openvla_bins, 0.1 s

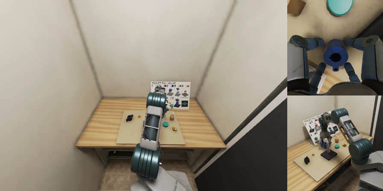R 132 182 928, 0 80 60, -100 -4 5, 80, tips 0 -49 157, 49 0 157, 0 50 158, -50 0 158. Base. Camera 755, 0 -80 -60

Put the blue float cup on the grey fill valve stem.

128 128 128 128 128 128 127 128 128 128 128 128 128 128 128 128 128 128 128 128 128 128
